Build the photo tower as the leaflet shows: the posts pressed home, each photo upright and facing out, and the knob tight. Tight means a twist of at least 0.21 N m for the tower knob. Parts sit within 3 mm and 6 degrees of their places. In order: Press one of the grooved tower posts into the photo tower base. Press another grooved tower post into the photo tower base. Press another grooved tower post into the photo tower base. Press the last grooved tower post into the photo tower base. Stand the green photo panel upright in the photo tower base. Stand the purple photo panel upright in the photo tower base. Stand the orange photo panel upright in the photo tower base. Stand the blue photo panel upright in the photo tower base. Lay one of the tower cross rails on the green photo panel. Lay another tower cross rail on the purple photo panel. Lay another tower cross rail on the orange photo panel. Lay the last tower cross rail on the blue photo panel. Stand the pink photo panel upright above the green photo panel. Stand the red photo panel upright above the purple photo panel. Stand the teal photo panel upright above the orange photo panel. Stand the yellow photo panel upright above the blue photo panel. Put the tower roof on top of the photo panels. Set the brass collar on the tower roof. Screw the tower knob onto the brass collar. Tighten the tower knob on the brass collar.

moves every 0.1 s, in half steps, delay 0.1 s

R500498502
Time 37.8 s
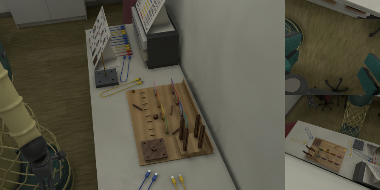C544 R403743389500600500521500402112e370574424

B504500501
B514500504
B528500507
B540500510
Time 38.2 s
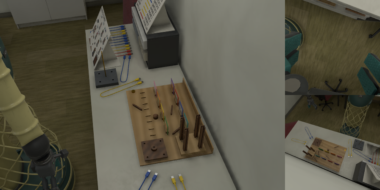C544 R409742392500600500522500402112e377574426

B549501512
B555501514
B558501513
B558501513
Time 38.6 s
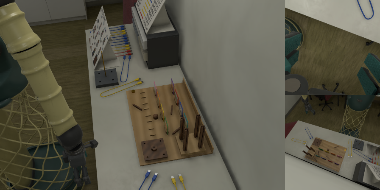C544 R438743403500600500526500403112e404574436

B553501513
B544500511
B532500507
R490496498 B518500505
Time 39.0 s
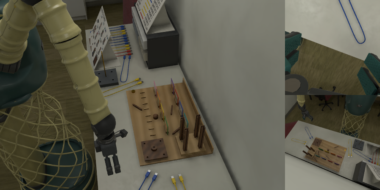C544 R462743413499600500529500404112e426574445

hold
hold
hold
hold
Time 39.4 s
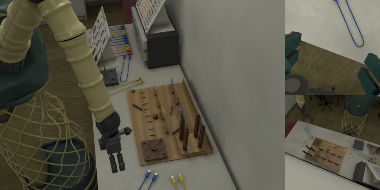C544 R462743414500600500529500404112e427574445

hold
hold
R498498502
hold
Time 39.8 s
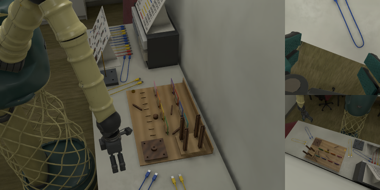C544 R463743414500600500529500404112e427574445

hold
hold
R508496508500500500460
R520492519500500500460
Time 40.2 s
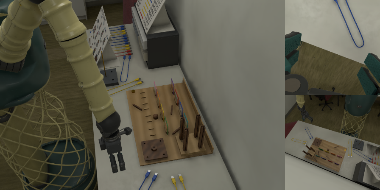C544 R463743414500600500529500404111e428574446

R539484534500502500460
R559478548500502500460
R569474557500502500473
R574474564500502500500
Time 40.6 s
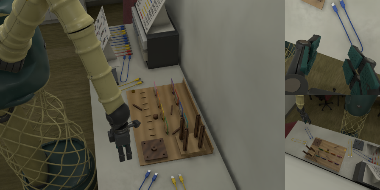C544 R473739422500600500528500404051e431573453

R576472564500502500500
R578470563500504500500
R578468563e521500570
R576470564500502498500e519502568
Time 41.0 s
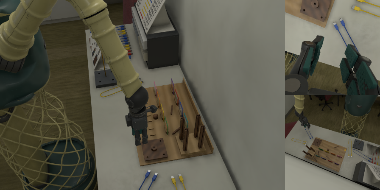C544 R492732437499600500526500403044e437573473

R575470566500504498500
R573468568
R573470566502502498500
R574472564500504498500
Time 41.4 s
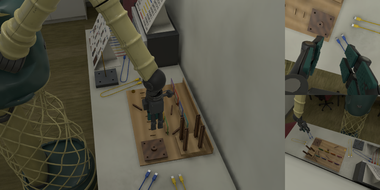C544 R508726452500600500524500403044e441574487

R578472565500504500500
R581470568e519520560
R582472564500502498500
R581478559500504498500
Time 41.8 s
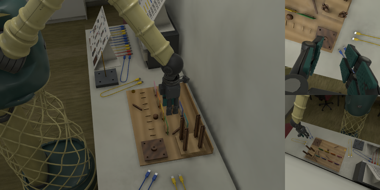C544 R526720467500600500521500402044e445578500

R576492561
R572508562500504500500
R558528550
R543546538500502498500
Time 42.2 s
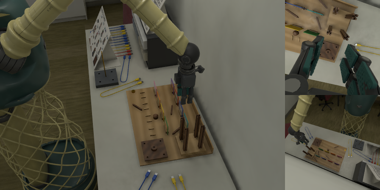C544 R541721479499600500518500402044e452587508

R524556522e531542509
R510558509e528538504
R502548502e519526498
R498532502e512516494
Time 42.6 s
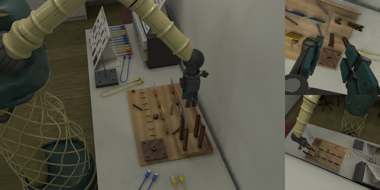C544 R545733482500600500518500402044e458596509

R496514501e505506497
hold
hold
hold
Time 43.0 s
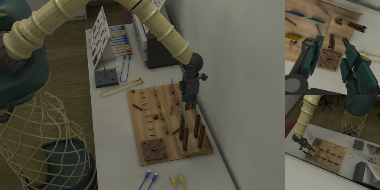C544 R544735482500600500518500402044e459596509

R498506500
R492516498
R484532496
R479544495500502500500
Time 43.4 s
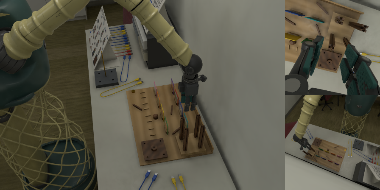C544 R543739482500600500518500402044e459598508

R477550495
R481548496
R488534497
R492520498
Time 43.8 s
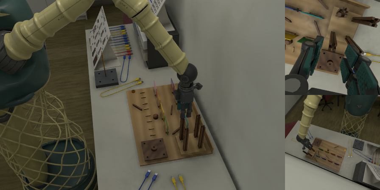C544 R539748481500600500517500401044e461601507

R494508499
hold
hold
R500500500
R500502500
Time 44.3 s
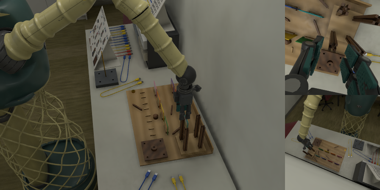C544 R538750480500600500517500401044e462602506

R500510500
R500522500502502500500
R500542500
R500558498e523542499
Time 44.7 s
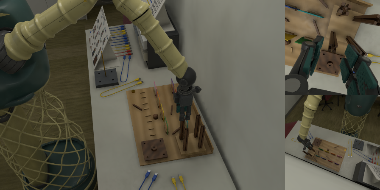C544 R538753480500600501516501401044e464605505

R502556498e520540503
R502544500e515532497
R498530500e511522496
R498518502e507512497
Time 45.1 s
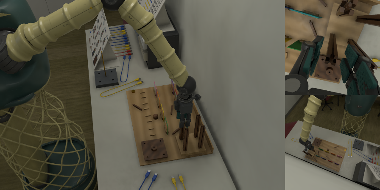C544 R539765480499600501516501401044e468613505

R498508502e502504498
Re500502500
hold
hold
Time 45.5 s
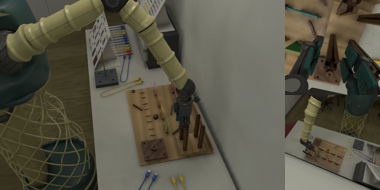C544 R539767480500600501516501401044e469614505

hold
hold
R500500502500500500460
R500500502500500500460
R500498500498500500460
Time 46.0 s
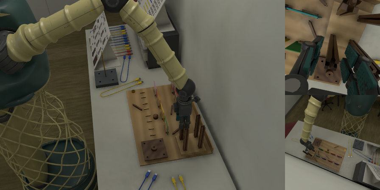C544 R539767480500600501516501401032e469614505

R500498500498500500467
R500500502500500500500
hold
R500494500
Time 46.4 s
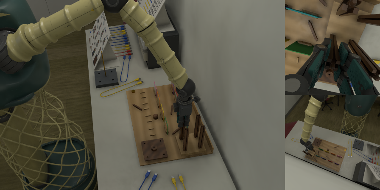C544 R539767480500600501516501401017e469614505

R500486500
R500476502
R499468504
R499466504
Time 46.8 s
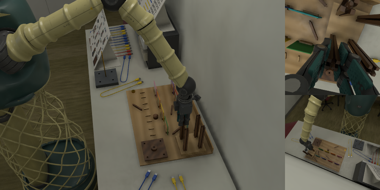C544 R539762480500600500516501401017e467611506

R500472502
R500484500
hold
hold
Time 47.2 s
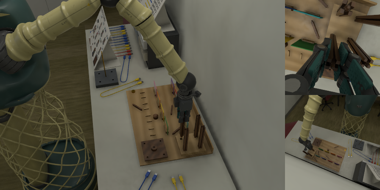C544 R539758480500600500516501401017e466608506

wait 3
R500498502
R500498502
hold
hold
R500486502
